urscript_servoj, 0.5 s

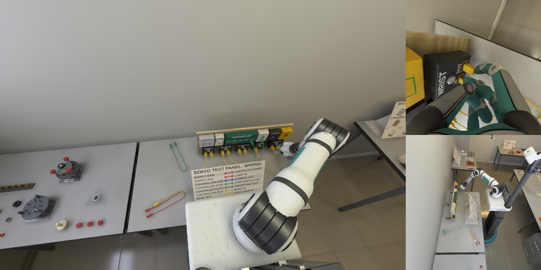R joints 53 79 73 -107 -25 -83, 536 -469 880, 51 -2 -86, -67 61 -41, 27, tips 0 33 85, 19 -6 147, -6 -11 125, -13 16 147, 18 6 101. Torso joints 937. Base. Camera 16 173 1875, 59 -9 -80, -14 -99 0
servoj([0.9308, 1.3736, 1.2762, -1.8645, -0.4353, -1.4405])
rq_move(211)
set_thumb([0.000, 0.033, 0.085])
set_index([0.019, -0.006, 0.147])
set_middle([-0.006, -0.011, 0.125])
set_ring([-0.013, 0.016, 0.147])
set_little([0.018, 0.006, 0.101])
set_torso([0.937])
set_base([0.000, 0.000, 0.0000])

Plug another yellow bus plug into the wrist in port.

servoj([0.9277, 1.4162, 1.2253, -1.8868, -0.4403, -1.4215])
rq_move(202)
set_thumb([0.000, 0.028, 0.100])
set_index([0.019, -0.007, 0.147])
set_middle([-0.015, -0.020, 0.106])
set_ring([-0.013, 0.017, 0.146])
set_little([0.021, 0.007, 0.091])
set_base([0.000, 0.000, 0.0002])
